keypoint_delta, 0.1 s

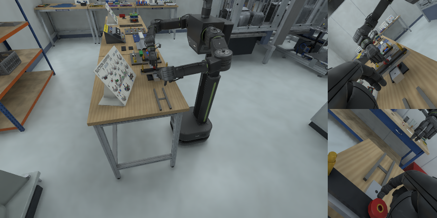R -61 583 1147, 2 100 -1, 24 -1 -97, 22, tips 7 16 104, 18 63 105, 5 37 58, -8 34 53, -18 34 48. L 11 525 848, -8 94 33, 23 34 -91, 52, tips 13 -7 105, 20 -71 106, 6 -72 105, -9 -34 55, -18 -33 50. Base. Camera 1595, 1 67 74, 100 -2 0

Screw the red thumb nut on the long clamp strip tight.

R500500500503500488497500511t487509500i512491500m500500499r500500500l500500500 L500500500501502496499499504t500500500i500500500m500500500r500500500l500500500 B500500500
